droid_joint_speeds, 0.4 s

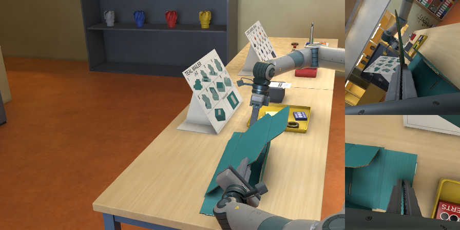R joints 78 57 -82 120 -98 76 -119, 543 -238 797, 13 22 -97, 5 -97 -22, 6. L joints 56 71 -81 110 -1 50 17, 483 194 894, 4 -100 2, -68 -4 -73, 2. Torso joints 581. Base. Camera 282 1271 1511, 35 -86 -38, -93 -35 -5

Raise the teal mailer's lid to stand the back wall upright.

[0.00, 0.00, 0.00, 0.00, 0.00, 0.00, 0.00, 0.94, 0.07, -0.01, -0.02, -0.02, 0.03, 0.00, 0.21, 1.00, 0.000, 0.000, 0.000, 0.000]
